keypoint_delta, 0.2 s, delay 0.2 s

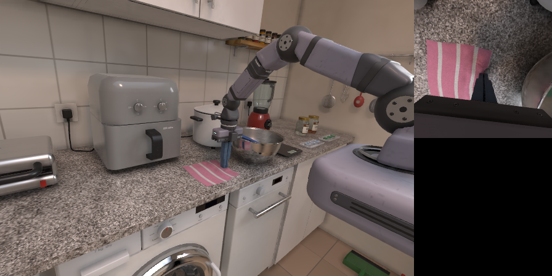R 102 376 802, 0 100 1, 83 0 56, 2. Camera 389, 2 31 95, 100 -7 0

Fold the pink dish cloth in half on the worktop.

R476501484538501522544490527
